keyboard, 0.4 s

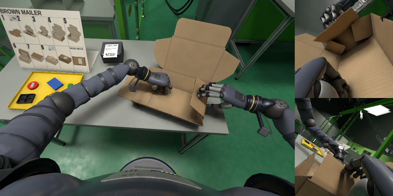R 242 473 279, -64 72 29, -65 -70 30, 64, tips 15 12 125, 21 88 126, 4 94 125, -13 93 122, -26 90 109. L 95 562 380, 38 92 -6, -91 38 15, 0, tips 21 -44 80, 17 -50 125, 6 -44 74, -10 -40 66, -22 -39 60. Camera 1375, 0 85 53, 100 0 0

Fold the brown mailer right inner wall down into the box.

R> x12 thumb -1 -10 0 index 0 1 -1 middle 0 -5 0 ring 0 -11 0 little 0 -10 3
